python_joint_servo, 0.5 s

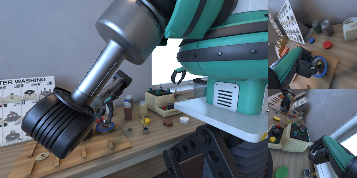R joints -60 139 14 78 -148 -45 -119, 539 -271 150, 12 24 -96, 42 87 26, 10, tips 15 35 124, 21 59 125, 4 60 125, -12 60 122, -27 62 109. L joints 1 43 -26 125 1 -102 91, 372 289 60, 0 0 -100, -54 -84 0, 16, tips 15 -25 125, 15 -69 125, 7 -43 74, -10 -40 66, -22 -39 60. Torso joints 335. Base. Camera -214 372 343, 90 -36 -24, -38 -92 -3
right.servo_j([-1.055, 2.430, 0.242, 1.357, -2.586, -0.788, -2.078])
right.gripper.move(0.010)
right.move_thumb(0.015, 0.035, 0.124)
right.move_index(0.021, 0.059, 0.125)
right.move_middle(0.004, 0.060, 0.125)
right.move_ring(-0.012, 0.060, 0.122)
right.move_little(-0.027, 0.062, 0.109)
left.servo_j([0.023, 0.752, -0.447, 2.177, 0.012, -1.789, 1.596])
left.gripper.move(0.016)
left.move_thumb(0.015, -0.025, 0.125)
left.move_index(0.015, -0.069, 0.125)
left.move_middle(0.007, -0.043, 0.074)
left.move_ring(-0.010, -0.040, 0.066)
left.move_little(-0.022, -0.039, 0.060)
torso.move(0.335)
base.move(0.000, 0.000, 0.000)

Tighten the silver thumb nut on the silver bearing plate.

right.servo_j([-1.058, 2.430, 0.243, 1.355, -2.586, -0.789, -2.078])
right.move_middle(0.004, 0.059, 0.125)
right.move_little(-0.027, 0.061, 0.109)
left.servo_j([0.056, 0.694, -0.463, 2.138, -0.029, -1.869, 1.654])
left.move_thumb(0.015, -0.025, 0.124)
left.move_little(-0.021, -0.039, 0.059)
